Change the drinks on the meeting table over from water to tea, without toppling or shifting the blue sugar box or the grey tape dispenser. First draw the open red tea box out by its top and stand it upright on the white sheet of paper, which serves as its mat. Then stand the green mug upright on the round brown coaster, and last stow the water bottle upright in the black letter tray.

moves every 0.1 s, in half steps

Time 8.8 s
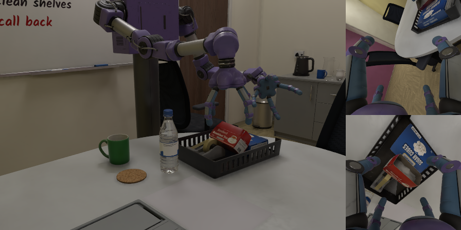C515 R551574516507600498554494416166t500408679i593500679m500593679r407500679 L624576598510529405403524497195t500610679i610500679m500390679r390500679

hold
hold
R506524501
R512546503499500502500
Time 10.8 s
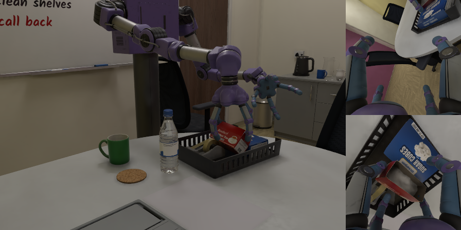C515 R554589518507600499553495415136t500425687i593500679m500581683r431500680 L624576598510529405403524497195t500610679i610500679m500390679r390500679

Rt500511502m500495502
Rt500513502m500495502
Rt500515501m499495502
hold
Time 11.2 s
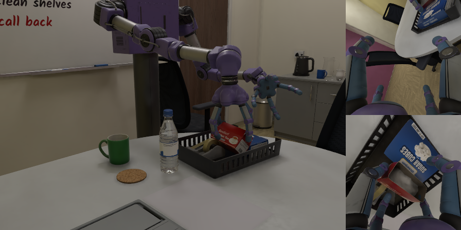C515 R554589518507600499553495415133t500432689i593500679m500585685r434500679 L624576598510529405403524497195t500610679i610500679m500390679r390500679

Rm499495502
Rm499492502
R501500498
R501490498
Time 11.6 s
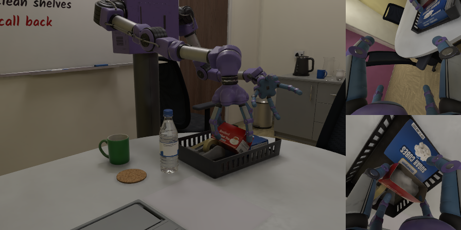C515 R554589517507600499553495415133t500435689i593500679m500588686r434500679 L624576598510529405403524497195t500610679i610500679m500390679r390500679

R501478498
R500468500
R500462500
R498462499
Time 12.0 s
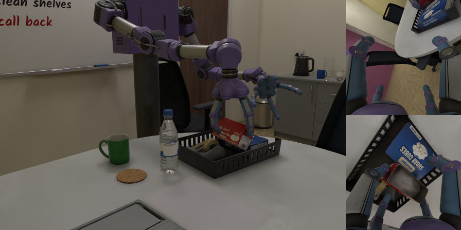C515 R554583517507600499553495415133t500435689i593500679m499588686r434500679 L624576598510529405403524497195t500610679i610500679m500390679r390500679

R496462498
R493458495
R492456494
R492456494
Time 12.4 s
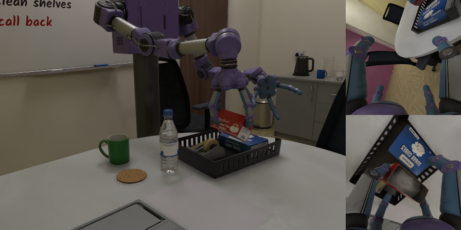C515 R553573516507600498553495415133t500435689i593500679m499588686r434500679 L624576598510529405403524497195t500610679i610500679m500390679r390500679

R491462496
R494476498
hold
hold
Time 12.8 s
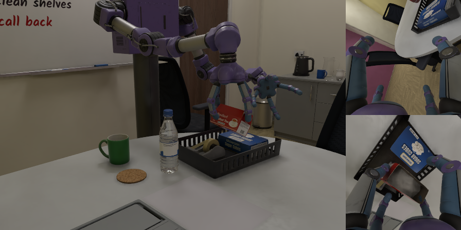C515 R552569516507600499553495415133t500435689i593500679m499588686r434500679 L624576598510529405403524497195t500610679i610500679m500390679r390500679

R500500500
hold
R492496488501504498500
R479488467500514496500
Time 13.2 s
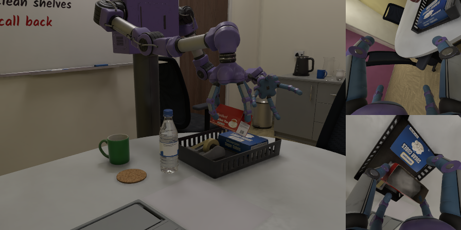C515 R551569515507600499552495415133t500435689i593500679m499588686r435500679 L624576598510529405403524497195t500610679i610500679m500390679r390500679

R467482446499522493500
R460478432500528491500
R456476426500530489500
R453474423500532489500
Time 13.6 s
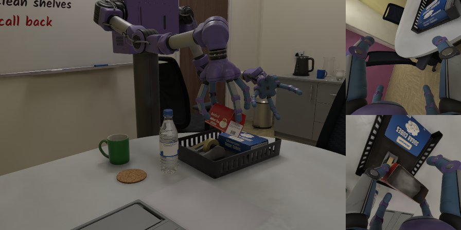C515 R543565502513599497535493407133t500435689i593500679m499588686r435500679 L624576598510529405403524497195t500610679i610500679m500390679r390500679

R452476425500532491500
R452476425498530490500
R453480427498530490500
R454484430498532488500
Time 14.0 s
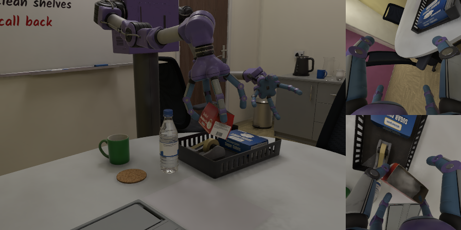C515 R533560486519598493512491401133t500435689i593500679m499588686r435500679 L624576598510529405403524497195t500610679i610500679m500390679r390500679

R457488433498532488500
R457494438497530488500
R460498441497530488500
R461508448496530489500
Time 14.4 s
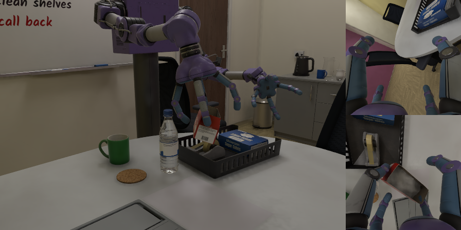C515 R523559471525596487485490402133t500435689i593500679m499588686r435500679 L624576598510529405403524497195t500610679i610500679m500390679r390500679

R462512451496532489500
R463518455495532487500
R465524461495530487500
R467530466495530487500
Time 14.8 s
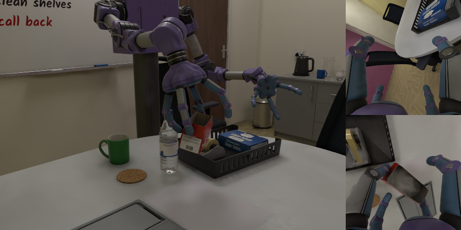C515 R516563462530593478462490408133t500435689i593500679m499588686r435500679 L624576598510529405403524497195t500610679i610500679m500390679r390500679

R470534469493530486500
R468540473493530486500
R467544475493530486500
R471544476492530488500
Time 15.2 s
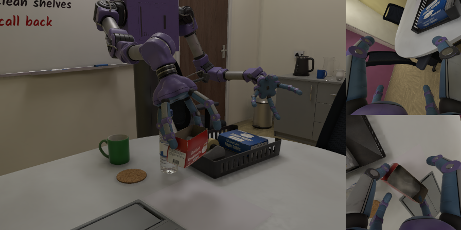C515 R510571457532589468444491418133t500435689i593500679m499588686r435500679 L624576598510529405403524497195t500610679i610500679m500390679r390500679

R470544478492530488500
R470544478493530486500
R472552479494526489500
R479562484495520491500
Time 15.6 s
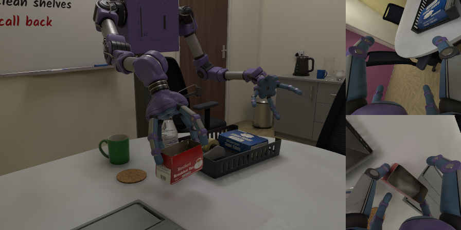C515 R503582451532584457426494433133t500435689i593500679m499588686r435500679 L624576598510529405403524497195t500610679i610500679m500390679r390500679

R487562490496514494500
R493554497
R498534499
R502516501498500499500
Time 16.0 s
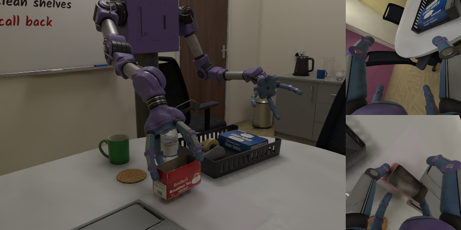C515 R502592450532583455423495436133t500435689i593500679m499588686r435500679 L624576598510529405403524497195t500610679i610500679m500390679r390500679

hold
hold
R500498500
R500500500
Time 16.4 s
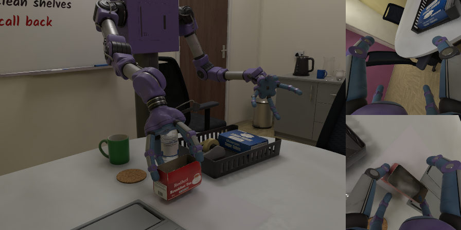C515 R502592450532583454423495436133t500435689i593500679m499588686r435500679 L624576598510529405403524497195t500610679i610500679m500390679r390500679

R500512500
R500522500
R499526502
R499524502
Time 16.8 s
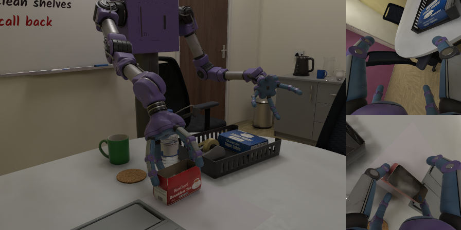C515 R502596450532583454423495436133t500435689i593500679m499588686r435500679 L624576598510529405403524497195t500610679i610500679m500390679r390500679

R502514501
hold
hold
hold
Rt500486498m500503500
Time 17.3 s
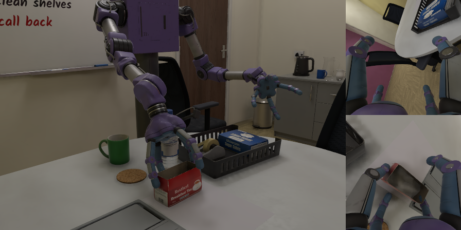C515 R502597450532583454423494437133t500435689i593500679m499588686r435500679 L624576598510529405403524497195t500610679i610500679m500390679r390500679

Rt500489498m500511498
Rt500496496m500514496
R500500500t500496496m500510497
Rt500496496m500505497
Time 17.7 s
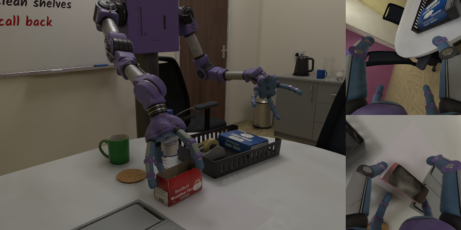C515 R502598450532583454423495436155t500426685i593500679m500600683r435500679 L624576598510529405403524497195t500610679i610500679m500390679r390500679

Rt500495496m500505497
Rt500494496m500505497
Rt500492496m500504497
hold
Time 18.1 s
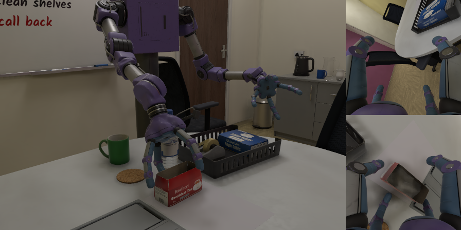C515 R502598450532583454423495436168t500417680i593500679m500604680r435500679 L624576598510529405403524497195t500610679i610500679m500390679r390500679

hold
R498480499t500499499
R497456501
R494434504501500503500
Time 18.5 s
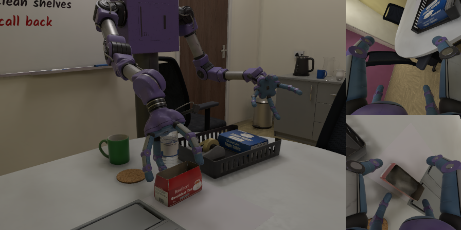C515 R502593450532583454423495437170t500415679i593500679m500605679r435500679 L624576598510529405403524497195t500610679i610500679m500390679r390500679

R491422507502496505500
R478410506503490508500
R465404505506482511500
R455406504510476517500
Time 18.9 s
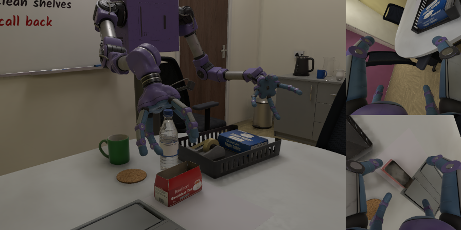C515 R496573452530586459429491430171t500415679i593500679m500605679r435500679 L624576598510529405403524497195t500610679i610500679m500390679r390500679

R448412504511472520500
R445416502512470523500
R444420504512470523500
R447420506512470523500
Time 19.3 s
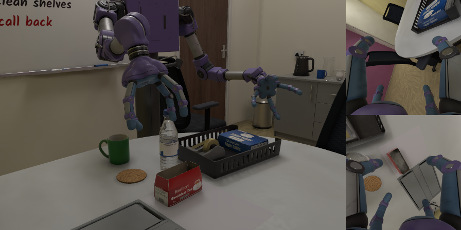C515 R485556454523593471448487416171t500415679i593500679m500605679r435500679 L624576598510529405403524497195t500610679i610500679m500390679r390500679

R446428509511470524500
R448436514509470524500
R451450522508468523500
R452464529504468521500
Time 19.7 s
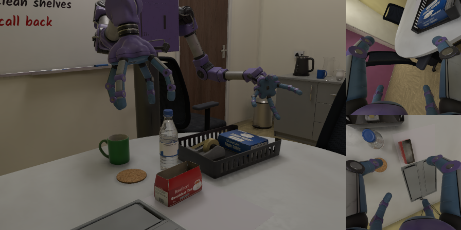C515 R474543458513597479471484406171t500415679i593500679m500605679r435500679 L624576598510529405403524497195t500610679i610500679m500390679r390500679

R452476536503468519500
R455492544501466518500
R459506550499466517500
R462524558495466515500
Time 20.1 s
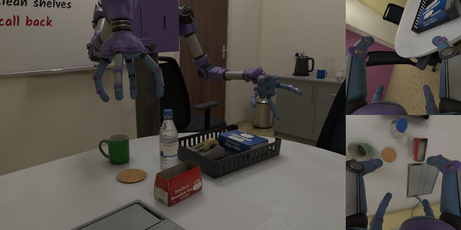C515 R464542467506598479496479402171t500415679i593500679m500605679r435500679 L624576598510529405403524497195t500610679i610500679m500390679r390500679

R463536565494466515500
R466550573492466514500
R469560576491466511500
R470568579492464509500
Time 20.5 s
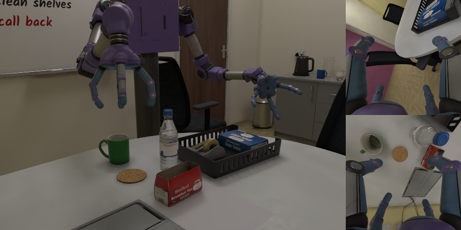C515 R457553482503596472523472407171t500415679i593500679m500605679r435500679 L624576598510529405403524498195t500610679i610500679m500390679r390500679

R471570581492464509500
R471572581490466509500
R472572579491466507500
R473570578491466507500
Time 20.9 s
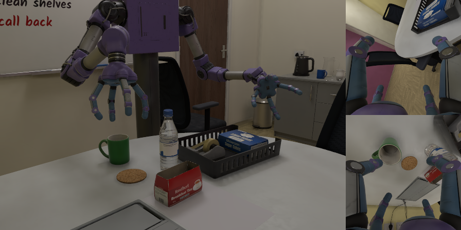C515 R452567499504593464547467418171t500415679i593500679m500605679r435500679 L624576598510529405403524498195t500610679i610500679m500390679r390500679

R475564572491468507500
R478554560493474506500
R482542547497480503500
R491524526497488501500
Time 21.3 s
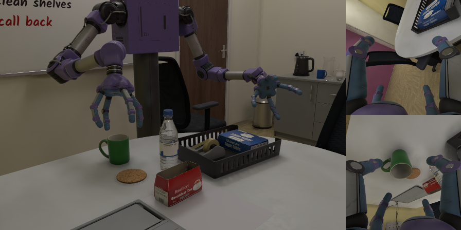C515 R448577511507591460562464430171t500415679i593500679m500605679r435500679 L624576598510529405403524498195t500610679i610500679m500390679r390500679

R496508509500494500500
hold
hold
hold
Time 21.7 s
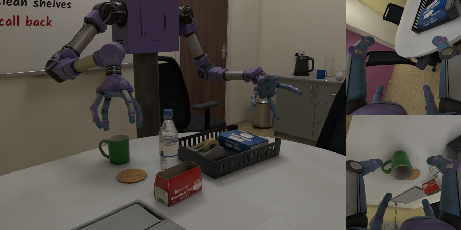C515 R447578511507591460563464431171t500415679i593500679m500605679r435500679 L624576598510529405403524497195t500610679i610500679m500390679r390500679

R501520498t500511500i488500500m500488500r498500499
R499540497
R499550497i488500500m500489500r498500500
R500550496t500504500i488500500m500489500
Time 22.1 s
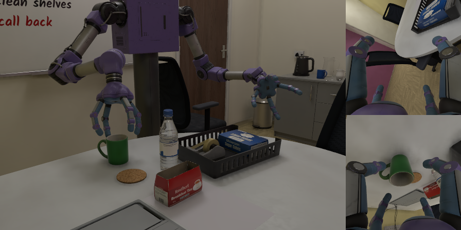C515 R447585510508591460563465431147t500425679i581500679m500593679r433500679 L624576598510529405403524497195t500610679i610500679m500390679r390500679

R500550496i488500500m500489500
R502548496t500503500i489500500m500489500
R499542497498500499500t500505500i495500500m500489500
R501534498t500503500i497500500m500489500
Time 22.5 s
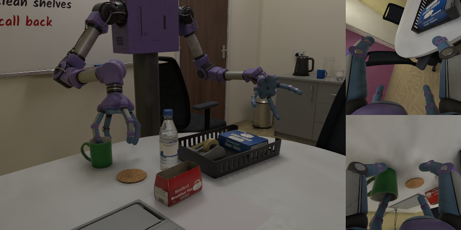C515 R447595510508591460563464431129t500430679i570500679m500579679r432500679 L624576598510529405403524497195t500610679i610500679m500390679r390500679

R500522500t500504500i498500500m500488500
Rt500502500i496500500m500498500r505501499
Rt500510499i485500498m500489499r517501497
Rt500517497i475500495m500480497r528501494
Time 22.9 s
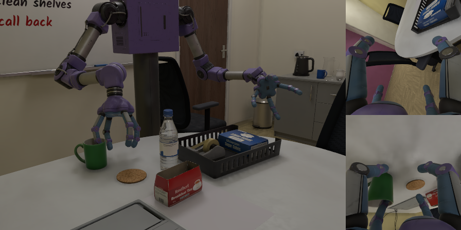C515 R447597510508591460562464431112t500436678i561500678m500568679r440500678 L624576598510529405403524497195t500610679i610500679m500390679r390500679

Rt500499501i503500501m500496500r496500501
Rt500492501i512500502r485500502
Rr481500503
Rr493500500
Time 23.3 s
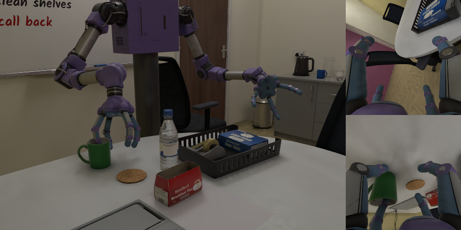C515 R448597510508591460562464431114t500433679i566500679m500566679r432500679 L624576598510529405403524497195t500610679i610500679m500390679r390500679

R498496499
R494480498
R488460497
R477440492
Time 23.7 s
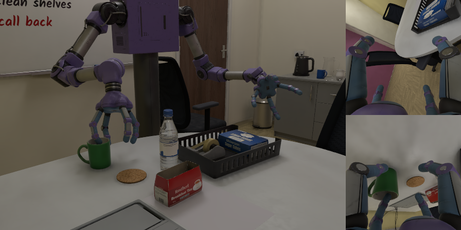C515 R446591509508591459562464431115t500432679i568500679m500567679r432500679 L624576598510529405403524497195t500610679i610500679m500390679r390500679

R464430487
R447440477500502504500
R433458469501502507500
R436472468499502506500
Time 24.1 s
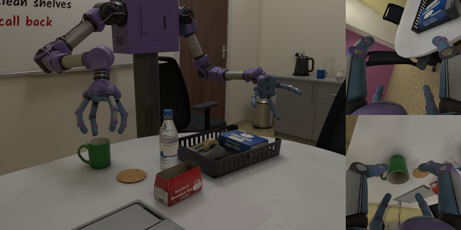C515 R434580504504591459563466430115t500432679i568500679m500567679r432500679 L624576598510529405403524497195t500610679i610500679m500390679r390500679

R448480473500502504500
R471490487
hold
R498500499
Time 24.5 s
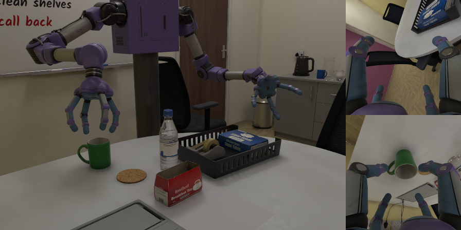C515 R429578501503591459563467430115t500432679i568500679m500567679r432500679 L624576598510529405403524497195t500610679i610500679m500390679r390500679

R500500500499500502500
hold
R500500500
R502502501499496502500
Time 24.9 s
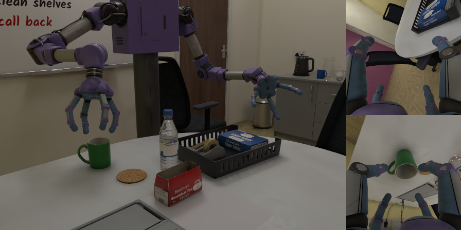C515 R429578501502591459563467430115t500432679i568500679m500567679r432500679 L624576598510529405403524497195t500610679i610500679m500390679r390500679

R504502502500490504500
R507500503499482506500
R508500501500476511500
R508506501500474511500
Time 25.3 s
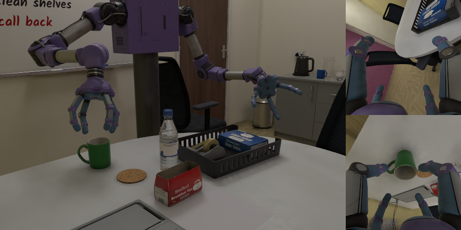C515 R430578502503591459574471440115t500432679i568500679m500567679r432500679 L624576598510529405403524497195t500610679i610500679m500390679r390500679

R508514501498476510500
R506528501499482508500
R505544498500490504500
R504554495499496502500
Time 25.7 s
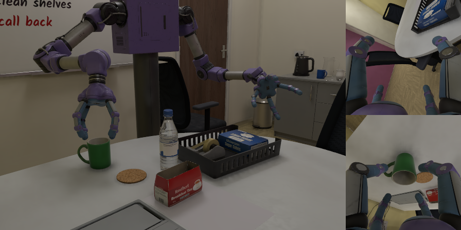C515 R431585501503591459582475449115t500432679i568500679m500567679r432500679 L624576598510529405403524497195t500610679i610500679m500390679r390500679

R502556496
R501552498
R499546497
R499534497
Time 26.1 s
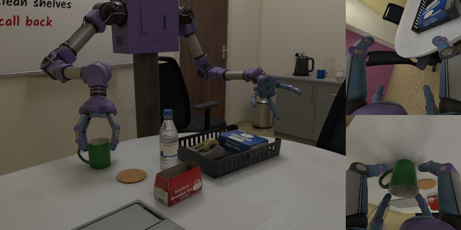C515 R431596501503591459582474449115t500432679i568500679m500567679r432500679 L624576598510529405403524497195t500610679i610500679m500390679r390500679

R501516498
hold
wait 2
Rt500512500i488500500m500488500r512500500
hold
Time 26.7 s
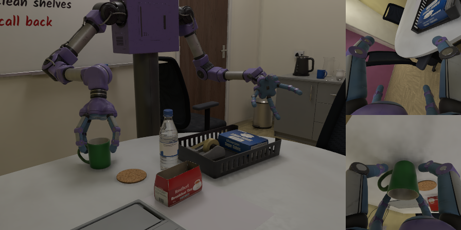C515 R432597501503591459582474449111t500434679i566500679m500565679r434500679 L624576598510529405403524497195t500610679i610500679m500390679r390500679

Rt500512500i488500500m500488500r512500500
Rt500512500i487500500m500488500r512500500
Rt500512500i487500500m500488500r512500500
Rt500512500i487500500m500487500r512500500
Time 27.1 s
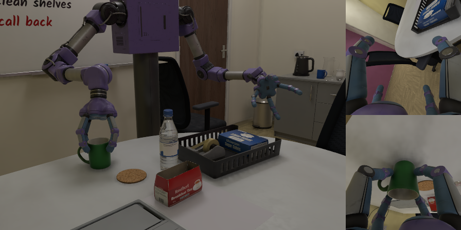C515 R432597501503591459582474449082t500449679i552500679m500551679r448500679 L624576598510529405403524497195t500610679i610500679m500390679r390500679

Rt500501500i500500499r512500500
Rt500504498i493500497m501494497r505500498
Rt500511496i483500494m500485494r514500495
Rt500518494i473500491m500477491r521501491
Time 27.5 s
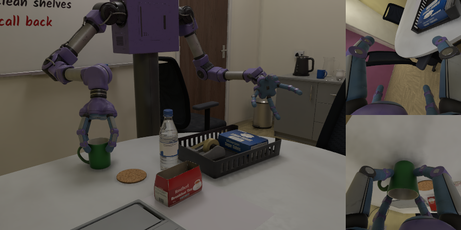C515 R432597501503591459582474449075t500452679i549500679m500547679r452500679 L624576598510529405403524497195t500610679i610500679m500390679r390500679

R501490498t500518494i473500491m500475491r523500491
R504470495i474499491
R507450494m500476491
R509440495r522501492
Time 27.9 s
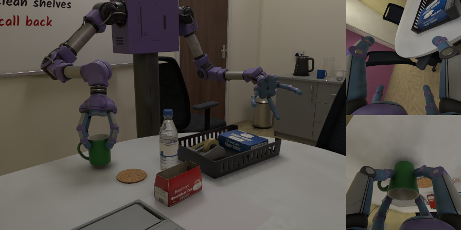C515 R432593500503591459582474449074t500453679i548500679m500547679r453499678 L624576598510529405403524497195t500610679i610500679m500390679r390500679

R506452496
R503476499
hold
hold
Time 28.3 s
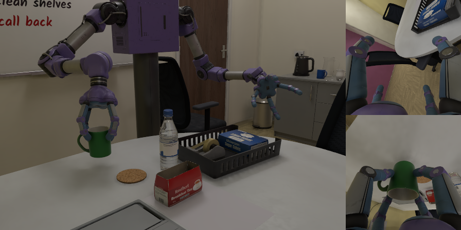C515 R433586500503591459582474449074t500453679i548500679m500546679r453499678 L624576598510529405403524497195t500610679i610500679m500390679r390500679

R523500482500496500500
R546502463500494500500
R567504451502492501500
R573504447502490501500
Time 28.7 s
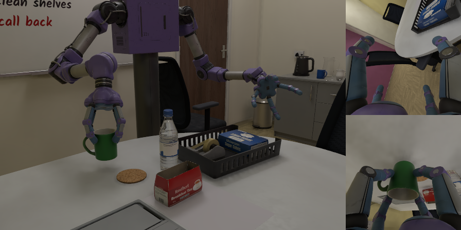C515 R441586493505591460584475452073t500453679i548500679m500546679r453499678 L624576598510529405403524497195t500610679i610500679m500390679r390500679

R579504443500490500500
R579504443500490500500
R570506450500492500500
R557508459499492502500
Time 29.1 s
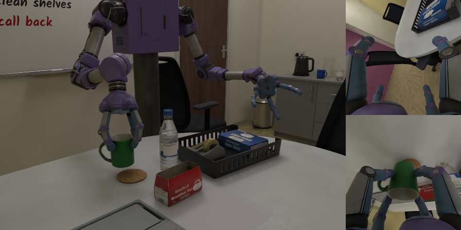C515 R457588482508592462587475458073t500453679i548500679m500546679r453500678 L624576598510529405403524497195t500610679i610500679m500390679r390500679

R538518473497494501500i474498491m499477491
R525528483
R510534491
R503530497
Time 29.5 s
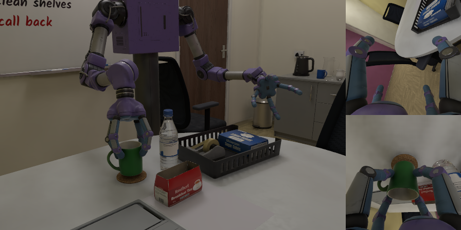C515 R463593477508592462589476460073t500453679i548500679m500546679r453499678 L624576598510529405403524497195t500610679i610500679m500390679r390500679

R500518500
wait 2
Rt500513495i481498493m499482494r517501494
R500500500t500504498i493499498m500494498r506500498
R500498500t500499500i501500500m500501500r499500500
R500494500t500497500i503500500m500503500r497500500
